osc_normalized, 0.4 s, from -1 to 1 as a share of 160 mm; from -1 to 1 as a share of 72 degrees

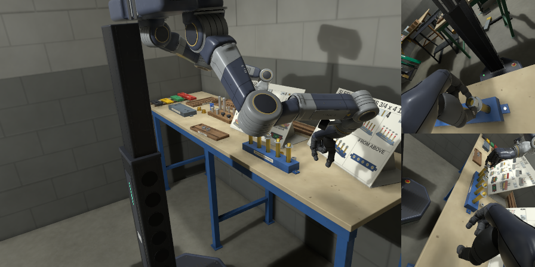R 376 -406 143, 0 0 -100, 14 99 0, 23, tips 16 20 124, 15 73 125, 7 43 74, -10 41 66, -21 39 60. L 439 53 128, 0 -1 -100, 95 32 0, 9, tips 15 -30 124, 16 -64 125, 7 -45 63, -10 -43 56, -22 -42 51. Base. Camera -357 -979 595, 43 83 -35, 87 -48 -8

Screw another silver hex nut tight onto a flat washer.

[0.000, 0.000, 0.000, 0.000, 0.000, 0.000, 0.52, 0.000, 0.000, 0.000, 0.000, 0.000, 0.000, 0.000, 0.000, 0.000, 0.000, 0.000, 0.000, 0.000, 0.000, 0.000, -0.002, 0.003, -0.001, 0.003, -0.004, -0.099, 0.78, -0.006, 0.076, 0.017, -0.008, -0.080, 0.023, 0.000, 0.000, 0.000, 0.000, 0.000, 0.000, 0.000, 0.000, 0.000, 0.000, 0.000, 0.000]
